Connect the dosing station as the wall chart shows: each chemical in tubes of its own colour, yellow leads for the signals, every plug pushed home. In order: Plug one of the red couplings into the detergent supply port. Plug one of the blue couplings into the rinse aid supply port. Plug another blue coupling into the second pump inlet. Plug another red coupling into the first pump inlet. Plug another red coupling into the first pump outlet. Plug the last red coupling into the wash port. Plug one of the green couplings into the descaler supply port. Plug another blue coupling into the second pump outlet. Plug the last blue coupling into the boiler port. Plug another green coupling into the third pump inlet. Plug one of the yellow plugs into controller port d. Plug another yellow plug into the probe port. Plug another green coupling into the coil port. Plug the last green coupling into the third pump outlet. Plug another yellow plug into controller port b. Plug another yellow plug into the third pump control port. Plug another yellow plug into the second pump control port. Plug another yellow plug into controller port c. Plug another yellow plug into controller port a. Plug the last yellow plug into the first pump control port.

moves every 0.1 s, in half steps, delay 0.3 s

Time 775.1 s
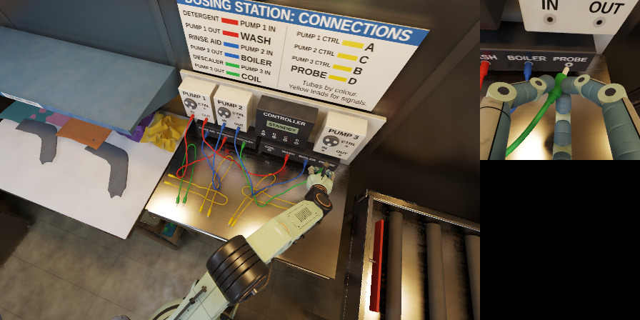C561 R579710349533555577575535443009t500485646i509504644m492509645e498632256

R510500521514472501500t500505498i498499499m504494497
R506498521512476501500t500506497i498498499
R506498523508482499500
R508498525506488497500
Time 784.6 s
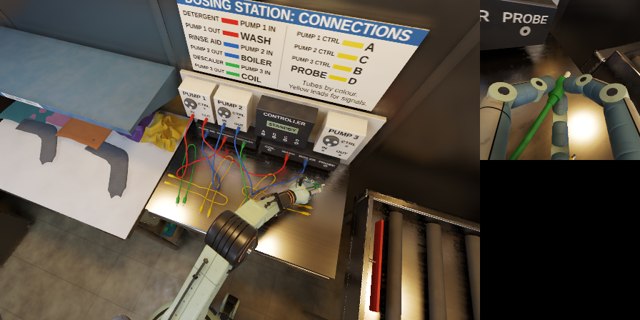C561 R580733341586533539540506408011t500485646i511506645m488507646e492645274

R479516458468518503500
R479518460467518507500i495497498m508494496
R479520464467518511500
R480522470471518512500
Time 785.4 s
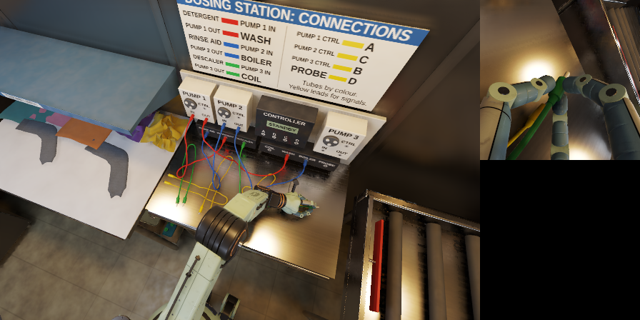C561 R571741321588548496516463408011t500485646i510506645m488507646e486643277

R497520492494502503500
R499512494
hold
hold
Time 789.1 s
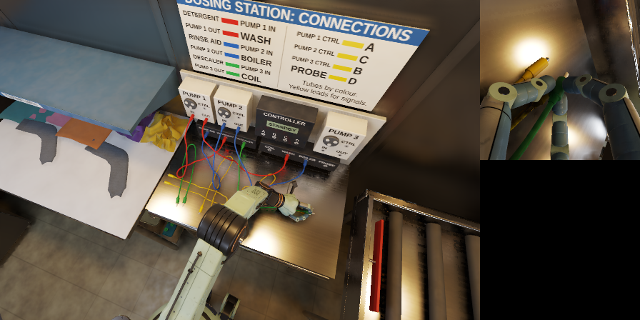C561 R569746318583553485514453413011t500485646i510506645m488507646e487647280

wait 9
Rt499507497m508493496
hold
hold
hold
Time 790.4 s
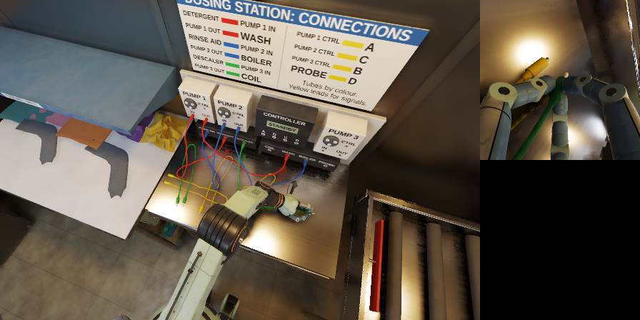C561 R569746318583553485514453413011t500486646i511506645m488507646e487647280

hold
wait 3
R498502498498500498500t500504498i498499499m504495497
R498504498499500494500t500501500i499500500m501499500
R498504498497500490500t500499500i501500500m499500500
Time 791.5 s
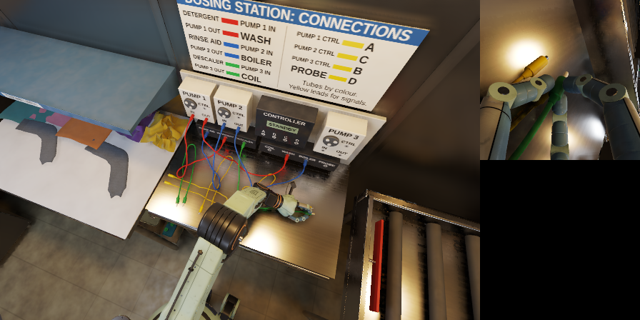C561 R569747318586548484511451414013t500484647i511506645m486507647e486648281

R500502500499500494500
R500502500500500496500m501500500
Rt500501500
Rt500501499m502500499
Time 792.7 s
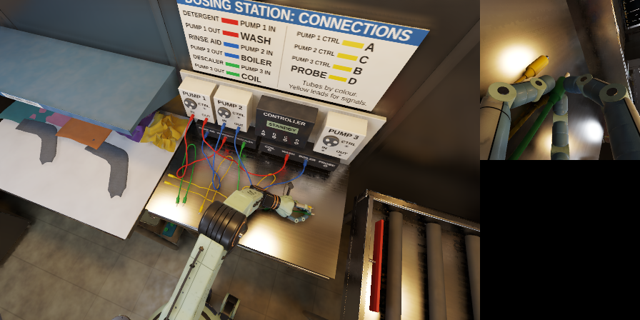C561 R568748318590541484508449414012t500485646i511506646m488507646e486652283

hold
Rt500503499i496498498m504496498
Rt500504498i495497497m505496497
R502494500t500505498i494496497m506495497
R502484502
R502472504504500498500m507495497
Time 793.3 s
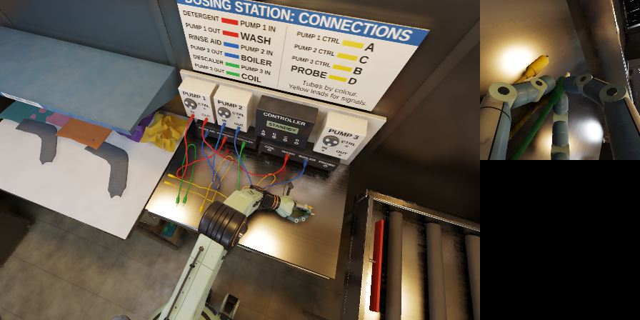C561 R568748318590541484508449414012t500485646i511506645m488507646e486652283

R499462510506498495500
R501460512503490494500t500506497
R503464512499478494500
R505468512497470494500
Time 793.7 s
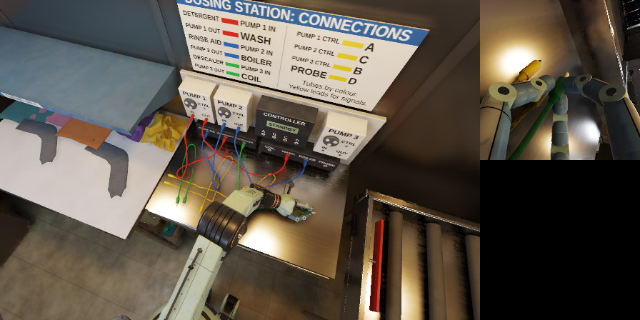C561 R569743318590541485507451413011t500485646i511505645m488507646e486650282

R507470517497468494500
R506466521497466494500
R506464523497466494500
R506466523496466496500
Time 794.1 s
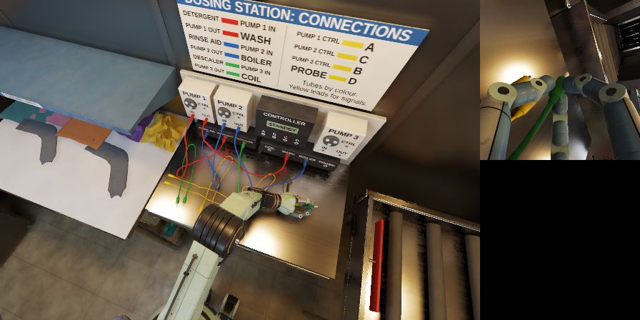C561 R569735322593536500520449416011t500485646i511505645m488507647e484643278

R506468525498466496500
R508468527499466494500
R510468529497466494500
R509468531496466496500
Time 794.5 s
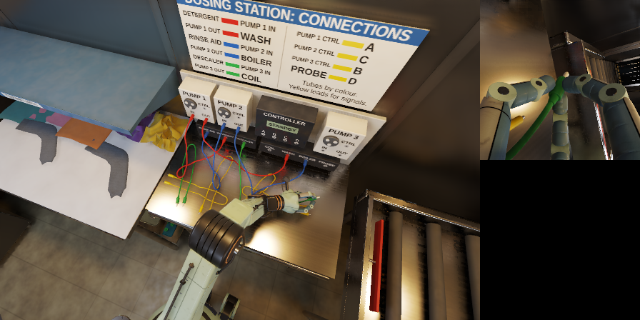C561 R571728328592533523538446425011t500485646i511505645m488507647e484637273

R509468533495466494500
R509470531495466494500
R511472531493466493500
R511472531491466491500
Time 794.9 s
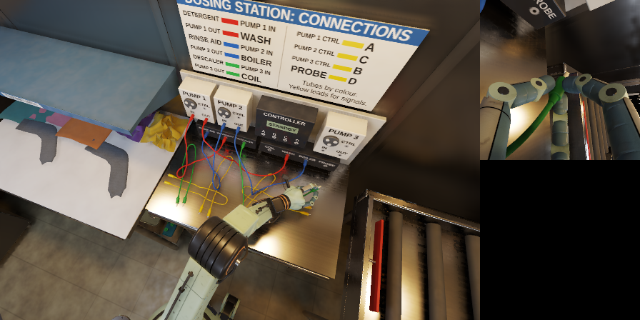C561 R572721335584530545553442438011t500485646i511505645m488507647e486633267

R511474531491468491500
R509478531489470491500
R511482531487470489500
R511484531485470487500
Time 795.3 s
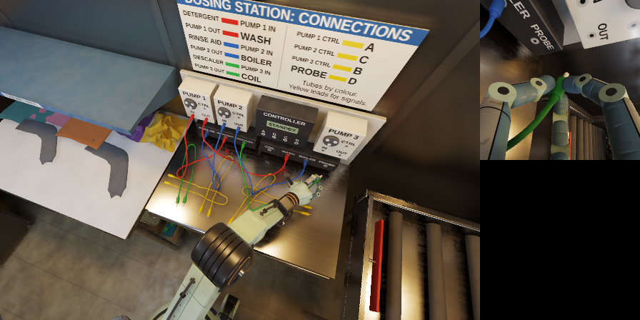C561 R574715342573528562563435457011t500485646i511505645m488507647e488631263

R512486529483472487500
R512488529481474486500
R512490527481476486500
R510492525481478486500
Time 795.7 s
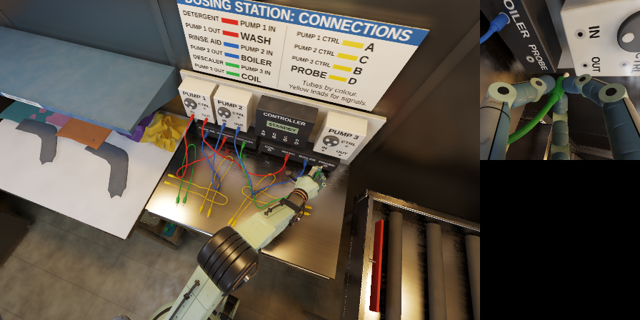C561 R576711350560530574564426478011t500485646i510505645m488507647e492631261

R508494523481478484500
R508494521485482485500
R508496519489488489500
R506498521495492492500
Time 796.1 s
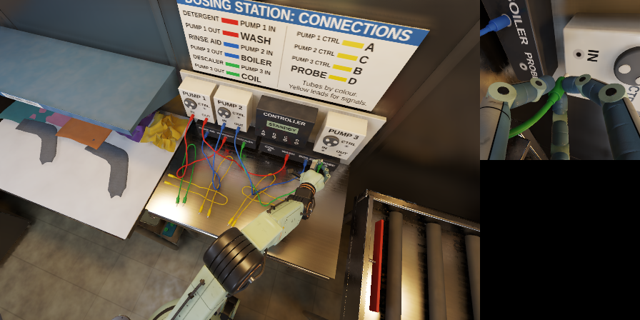C561 R578709356550535579557418500011t500485646i510505645m488507647e494633261

R506498525
R504500518502498498500
R501502508
hold
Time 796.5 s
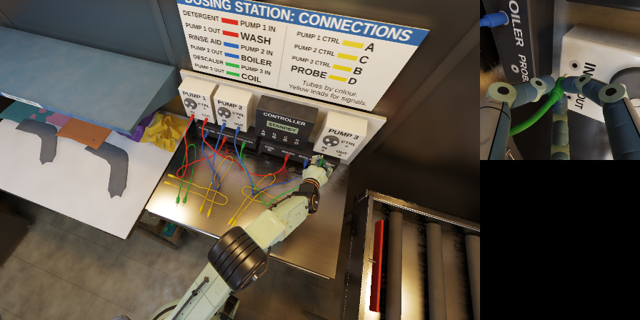C561 R580708360546537581549414511011t500485646i510505645m488507647e496636262

R500498500
hold
hold
hold
hold
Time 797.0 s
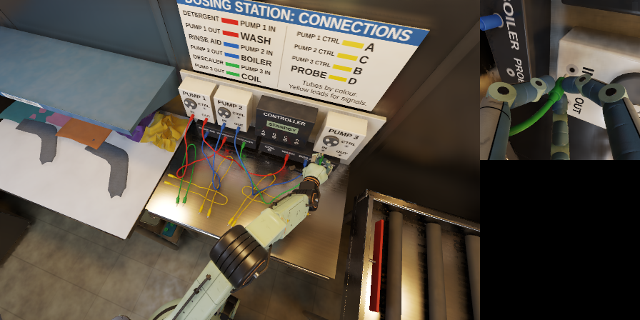C561 R580708362546536581549413510011t500485646i510505645m488507647e497637263

hold
Ri496496497m506494496
hold
hold
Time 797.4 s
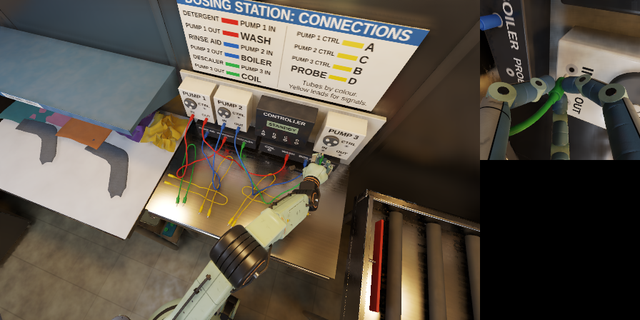C561 R580708362546536581549413510011t500485646i510505645m488507647e497637263

hold
hold
hold
hold
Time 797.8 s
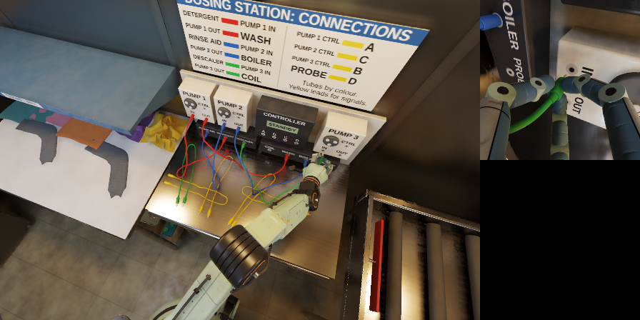C561 R580708362546536581549413510011t500485646i510504645m488506646e497637263

hold
hold
hold
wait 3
Ri497497498
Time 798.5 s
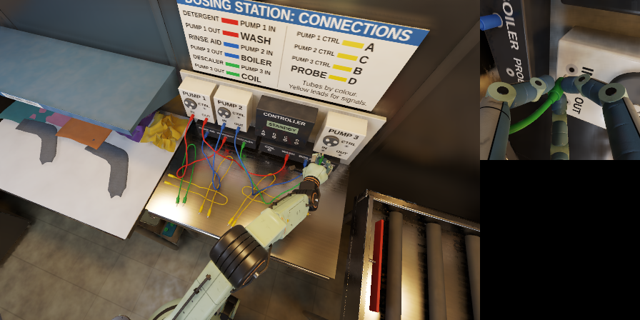C561 R580708362546536581549413510011t500484646i510504644m488506646e497637263

hold
hold
hold
hold
hold
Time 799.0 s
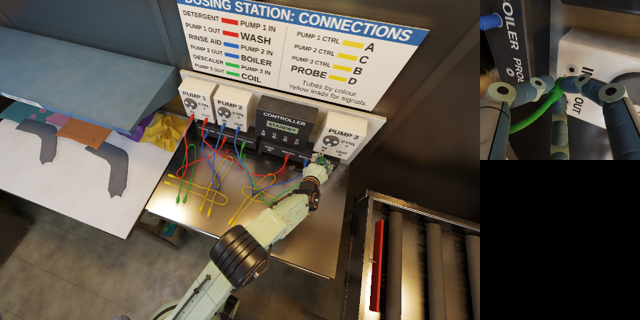C561 R580708362546536581549413510011t500484646i510504644m488506646e497637263

hold
hold
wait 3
Ri497498499
R502498504500496498500
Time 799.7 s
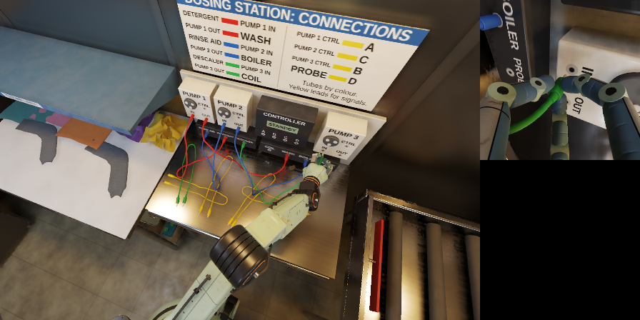C561 R580708362546536581549413510011t500484646i510504644m488506646e497637263

R505496512502488498500
R507498513504488500500i494499498m508496496
R504500504502494500500
R500500500
hold
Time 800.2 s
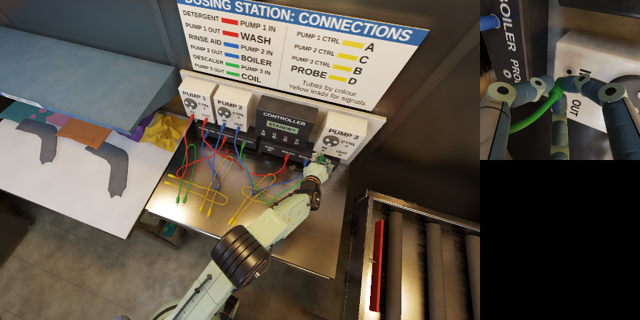C561 R581708363543535583548413512011t500484646i511504645m488506646e498638263

hold
hold
hold
hold
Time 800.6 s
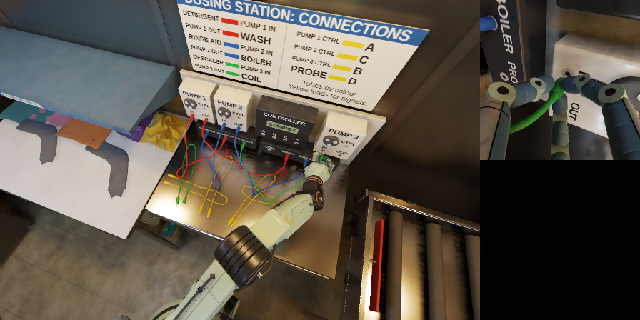C561 R581708364541534585548413512011t500485646i510505645m488507646e499639263

hold
hold
hold
hold
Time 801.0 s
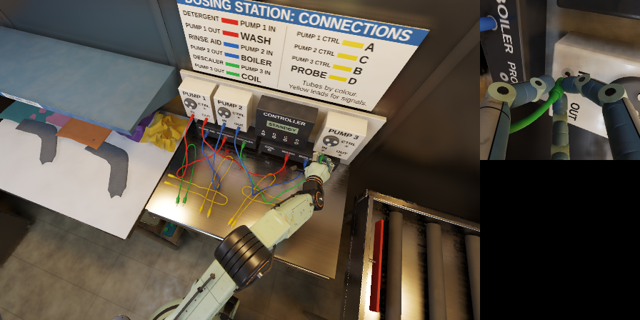C561 R581708364541534585548413512011t500485646i510505645m488507646e499639263

hold
hold
hold
hold
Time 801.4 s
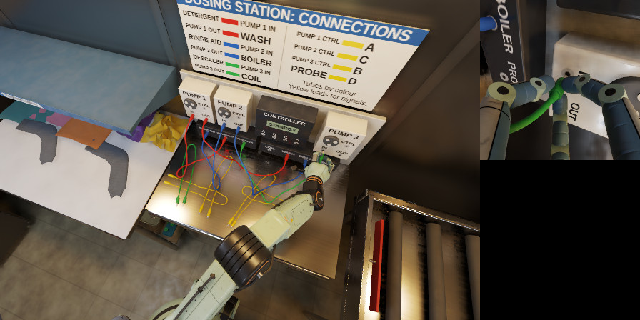C561 R581708364541534585548413512011t500485646i510505645m488507646e499639263

hold
hold
hold
hold
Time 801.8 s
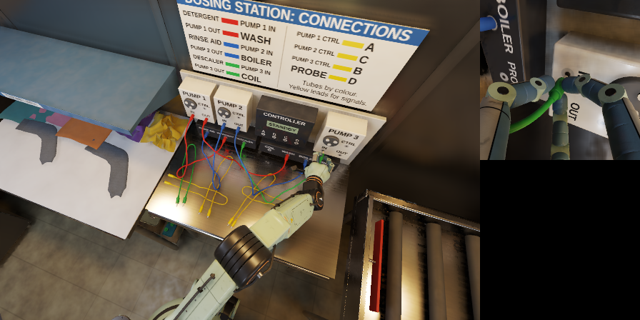C561 R581708364541534585548413512011t500485646i510505645m488507646e499639263

hold
hold
hold
hold
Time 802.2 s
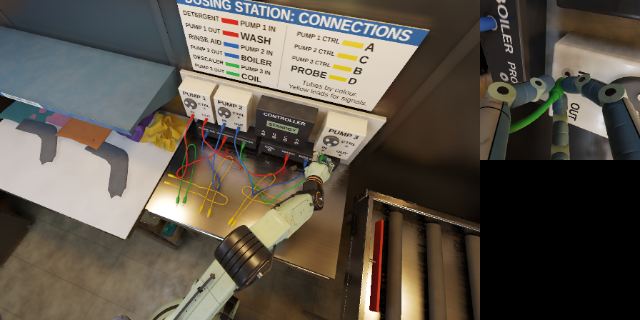C561 R581708364541534585548413512011t500485646i510505645m488507646e499639263

hold
hold
hold
hold
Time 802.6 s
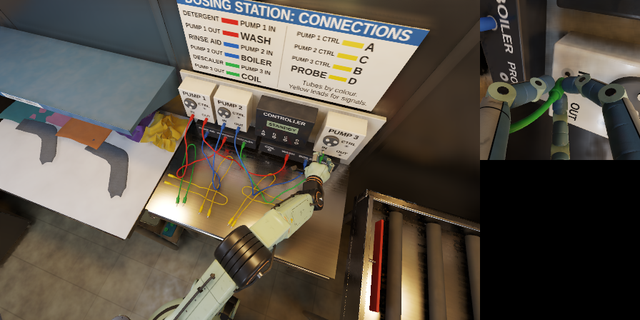C561 R581708364541534585548413512011t500485646i510505645m488507646e499639263

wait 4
R502498498502490500500
R504498498502484498500
R504502498502488498500
hold
hold
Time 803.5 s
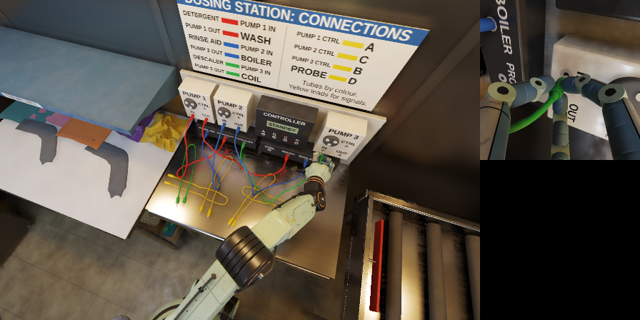C561 R581707364537533587547413513011t500485646i510505645m488507646e500640263

hold
hold
hold
hold
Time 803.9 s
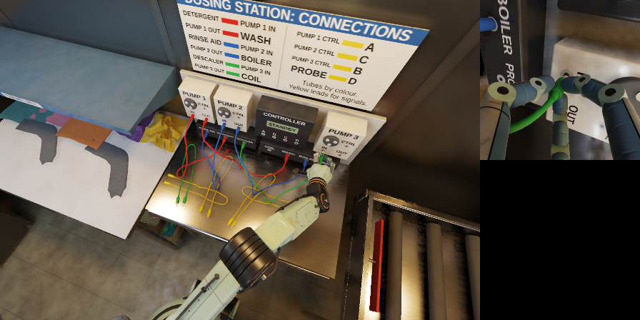C561 R581707364534532588546412514011t500485646i510505645m488507646e502641263

hold
hold
hold
hold
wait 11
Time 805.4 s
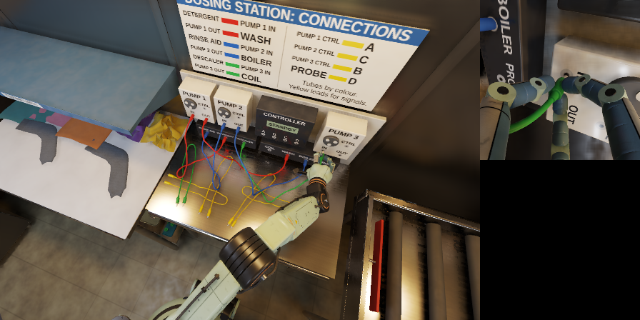C561 R581708364534532588546412514011t500484646i510505645m488507646e502641263

hold
hold
hold
hold
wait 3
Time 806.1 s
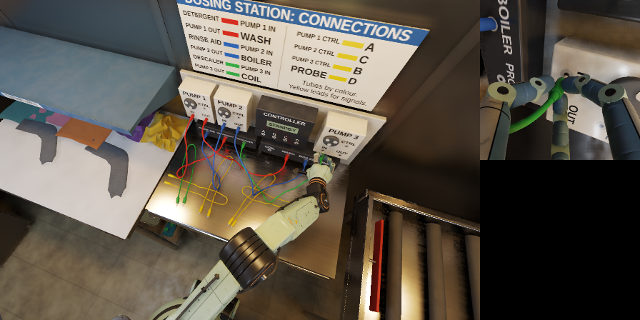C561 R581708364534532588546412514011t500484646i510505645m488507646e502641263

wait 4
R498500500
hold
R500500502
R502500504
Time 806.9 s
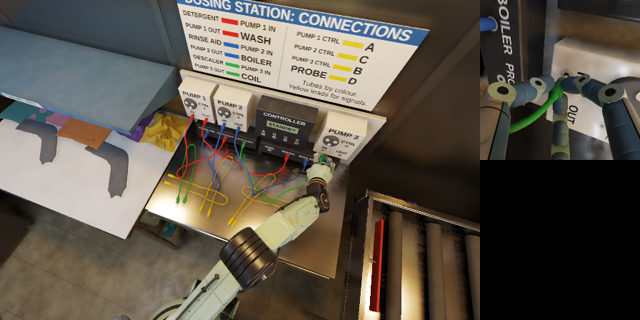C561 R581708364534532588546412514011t500484646i510505645m488507646e502641263

R502500504
R502500504
R501502506
hold
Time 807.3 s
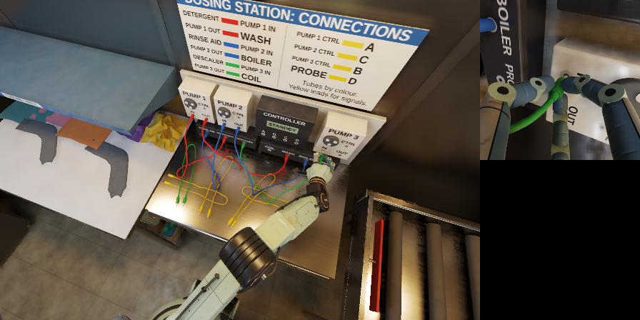C561 R581708365534532588546412514011t500484646i510505645m488507646e502641263

hold
hold
hold
hold
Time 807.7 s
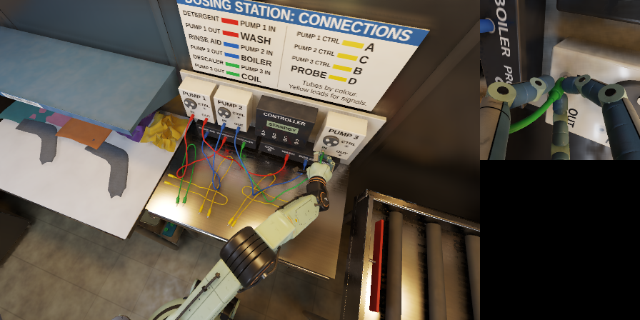C561 R582708366534532588546412514011t500484646i510505645m488507646e502642263

hold
R502500502t500510496i491495495m511493494
R504500504502500500500t500519490i480489486m523486484
R502500504504500498500t500529482i470483473m533480471
R502502504504500498500t500530479i468482470m535479467
R501502506t500530479m535479467
R503500508
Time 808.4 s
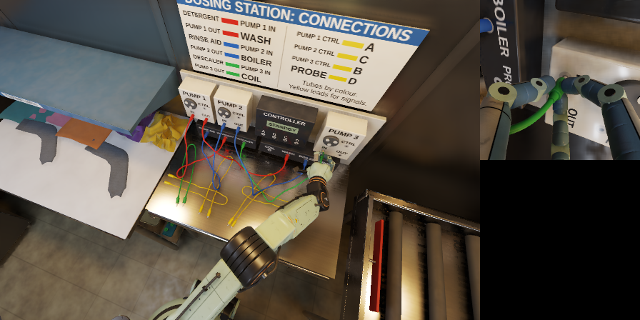C561 R582708366534531589546412513009t500485646i509505644m489507646e503643264

R503500510t500529480
R505502512
R505502512
R505502512
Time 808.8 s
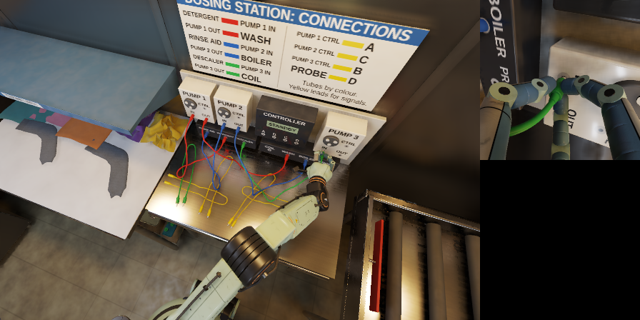C561 R582708367535530589545412512008t500487645i508505644m490507646e503643264

R507502515
R507502517
R506502519
R507502517
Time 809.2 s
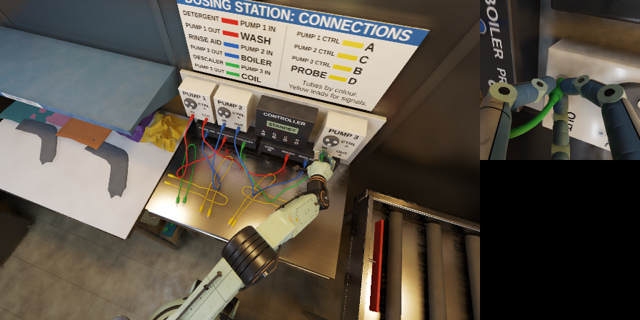C561 R583707368535530589545412512007t500486645i508504644m490507645e503645265

R505502512
hold
hold
R503504506t500528482i471484475m533481471
R502504502t500523487i477487482m527484479
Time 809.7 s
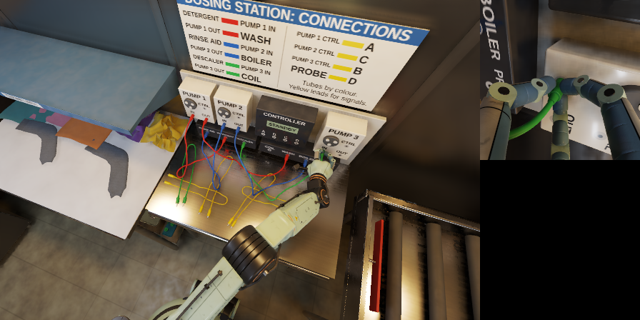C561 R583707369535530589545412512007t500486646i508504643m490506645e503645265

R500502498t500517491i483491489m520487486
R500502496t500512494i489494493m515490491
R500502496t500510496i491496496m512492494
R498502496t500508497i493497497m510493495
Rt500507497i495498498m508494496
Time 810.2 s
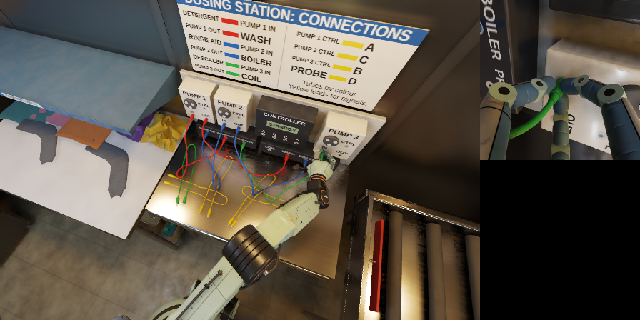C561 R583708369535530589545412512008t500486646i508504644m490507646e503645265

Rt500506497m507494496
Ri496498498
Rt500505498m506495497
Ri497498499
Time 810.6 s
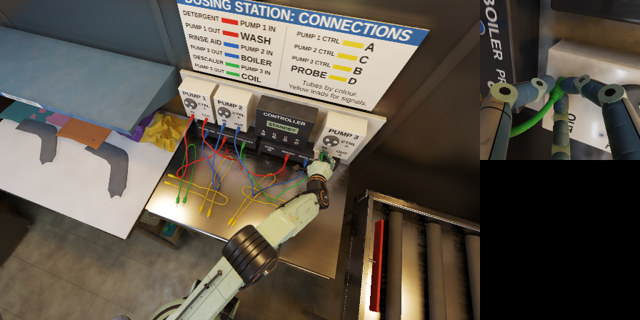C561 R583708368535530589545412512010t500485647i509505645m489508647e503644265

R494494496t500502499i500500499m503497498
R489488493500498500500t500498499i505503501m497500499
R481482490t500495499i508505501m494502499
R473476488t500495500m494502500
R467474483496500496500t500496500
R466476477493502489500t500498500
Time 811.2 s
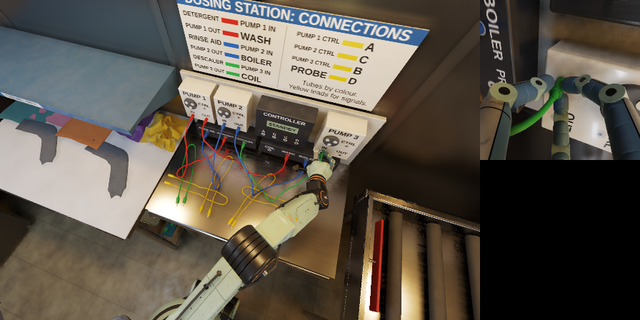C561 R582707368534530589545412512013t500483647i510506645m487508647e503643264

R468480477488502481500
R470484479482502474500t500501500
R468488479478500472500
R466492475478500472500
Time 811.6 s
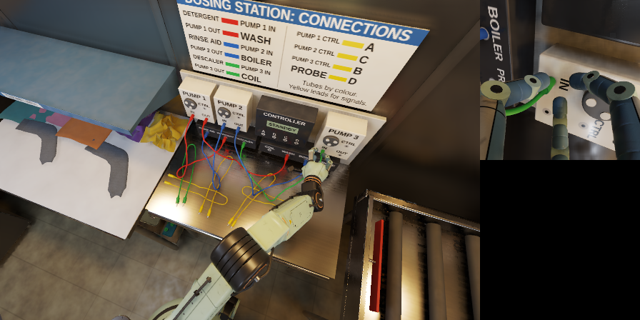C561 R575702364536530588542410514026t500478647i518510646m482510647e497635261

R464494471476500472500
R465496469476498474500
R463498469474496476500
R461498469474494478500
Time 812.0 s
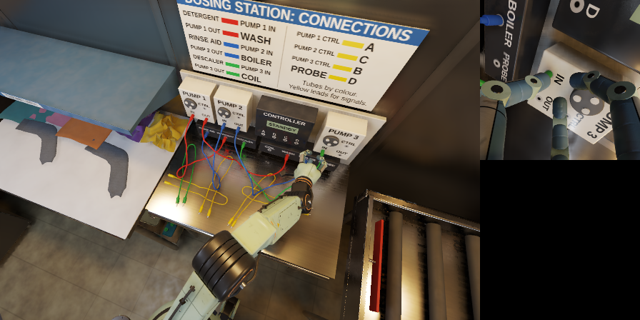C561 R568699359543535583523406527026t500479647i518510646m482510647e489627258

R459498466474494478500
R459500468474492480500
R472500480483494489500
hold
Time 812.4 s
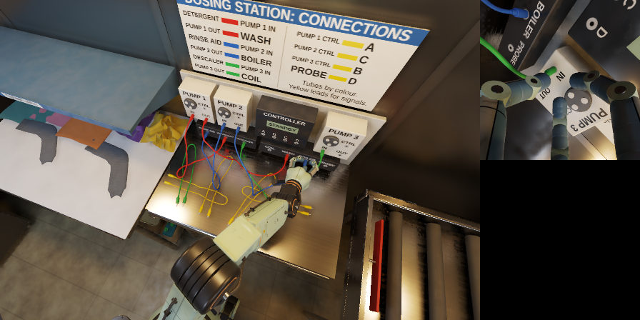C561 R560698351548541577504411545026t500479647i518510646m482510647e481620253

hold
hold
hold
hold
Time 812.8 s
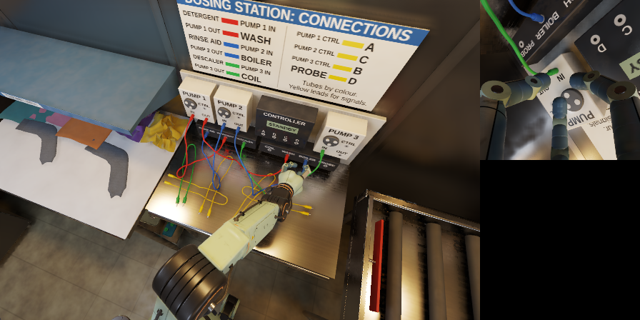C561 R554698346549546574494417555026t500479647i518510646m482510647e476617250

R479500486489496491500t500488500i510506500m490506500
R456502470475490484500t500483500i515509500m485509500
R445502463471486482500t500485500
R445504461473484484500i508504500
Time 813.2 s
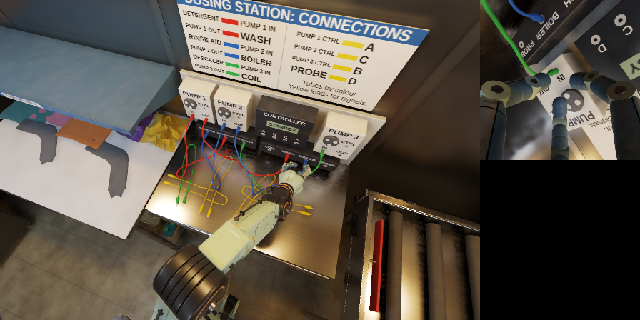C561 R554698346550546573493418556026t500479647i518511647m481511647e476617250

R449508464473484486500
R451510466473482488500
R447512463473480488500
R445514463473480488500
